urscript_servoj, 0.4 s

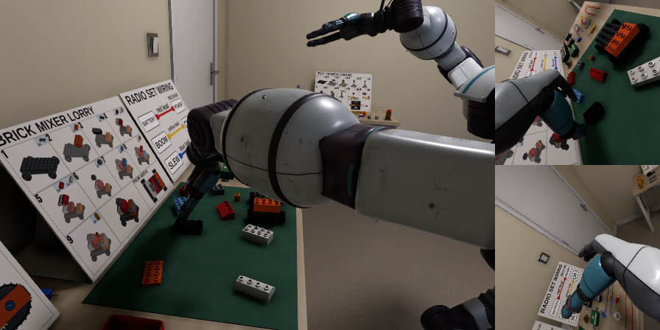R joints 112 120 -36 143 -115 75 -23, 482 -539 450, 97 7 -25, 1 -98 -22, 119, tips 21 -14 152, 30 130 154, 6 130 155. L joints 132 23 -97 82 104 -42 -52, 872 -124 71, 44 -6 -90, 15 99 0, 41, tips 22 -15 153, 22 -100 154, 9 -54 92. Torso joints 269. Base. Camera 825 539 414, -11 -93 -35, -99 11 4
servoj([1.9487, 2.0929, -0.6202, 2.4930, -2.0102, 1.3112, -0.3993]) # right
rq_move(0) # right
set_thumb([0.021, -0.014, 0.152]) # right
set_index([0.030, 0.130, 0.154]) # right
set_middle([0.006, 0.130, 0.155]) # right
servoj([2.2974, 0.3945, -1.6890, 1.4379, 1.8163, -0.7379, -0.9162]) # left
rq_move(167) # left
set_thumb([0.022, -0.015, 0.153]) # left
set_index([0.022, -0.100, 0.154]) # left
set_middle([0.009, -0.054, 0.092]) # left
set_torso([0.269])
set_base([0.000, 0.000, 0.0000])

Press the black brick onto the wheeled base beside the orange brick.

servoj([2.2820, 0.3958, -1.6915, 1.4412, 1.7974, -0.7215, -0.9133]) # left
set_base([0.000, 0.000, -0.0001])
